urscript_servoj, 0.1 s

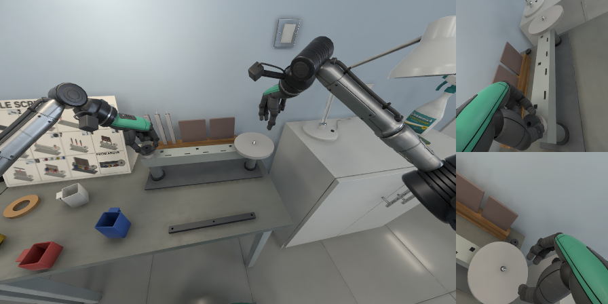R joints 79 47 -47 104 52 -92 43, 593 -205 243, 0 0 -100, 100 -2 0, 42, tips 15 18 124, 24 76 125, 6 76 125, -10 40 66, -21 39 60. L joints 68 44 -40 87 82 -79 -31, 593 190 158, 0 0 -100, -50 87 0, 8, tips 19 -31 123, 16 -64 124, 7 -45 63, -10 -43 56, -22 -42 51. Torso joints 182. Base. Head -8 30. Camera 177 -13 494, 74 -12 -66, -14 -99 3
servoj([1.3782, 0.8158, -0.8281, 1.8136, 0.9141, -1.6014, 0.7439]) # right
rq_move(143) # right
set_thumb([0.015, 0.018, 0.124]) # right
set_index([0.024, 0.076, 0.125]) # right
set_middle([0.006, 0.076, 0.125]) # right
set_ring([-0.010, 0.040, 0.066]) # right
set_little([-0.021, 0.039, 0.060]) # right
servoj([1.1812, 0.7607, -0.7027, 1.5146, 1.4391, -1.3852, -0.5391]) # left
rq_move(234) # left
set_thumb([0.019, -0.031, 0.123]) # left
set_index([0.016, -0.064, 0.124]) # left
set_middle([0.007, -0.045, 0.063]) # left
set_ring([-0.010, -0.043, 0.056]) # left
set_little([-0.022, -0.042, 0.051]) # left
set_torso([0.182])
set_base([0.000, 0.000, 0.0000])
set_head([-0.1388, 0.5239])

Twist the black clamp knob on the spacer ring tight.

servoj([1.3789, 0.8130, -0.8296, 1.8091, 0.9131, -1.6006, 0.7425]) # right
rq_move(142) # right
set_middle([0.007, 0.076, 0.125]) # right
servoj([1.1906, 0.7518, -0.7027, 1.4919, 1.4459, -1.3944, -0.5682]) # left
rq_move(253) # left
set_thumb([0.011, -0.039, 0.121]) # left
set_index([0.016, -0.060, 0.122]) # left
set_ring([-0.010, -0.042, 0.057]) # left
set_base([0.000, 0.000, -0.0002])
